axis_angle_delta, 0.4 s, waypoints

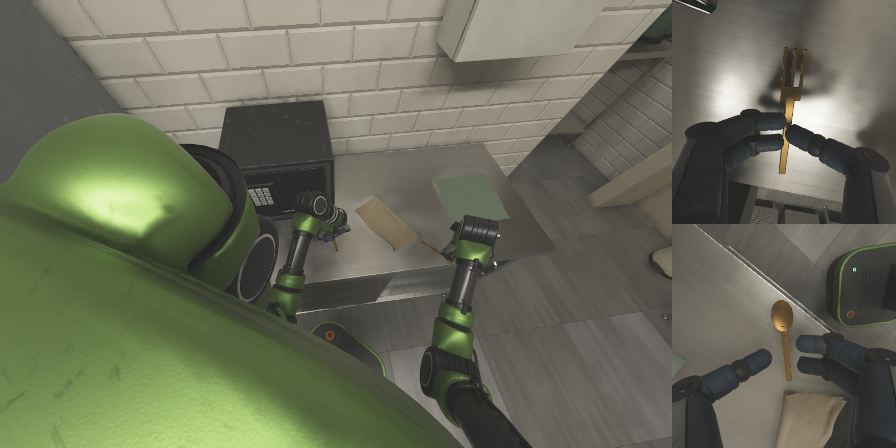R 585 -76 953, -2 0 -100, -100 4 2, 22, tips 0 -20 130, 12 19 131, -12 19 130. L 383 285 934, -4 3 -100, 79 -62 -5, 0, tips 0 10 128, 12 -7 130, -12 -7 130. Camera 87 42 1670, 41 31 -86, 61 -80 0

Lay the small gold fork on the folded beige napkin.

right position: 0.0 0.0 0.0; gripper: 2.2; thumb: 0.0 0.0 0.0; index: 0.0 0.0 0.0; middle: 0.0 0.0 0.0
left position: 0.5 -0.6 0.4; thumb: 0.0 -0.3 -0.2; index: 0.0 0.2 -0.1; middle: 0.0 0.1 0.0
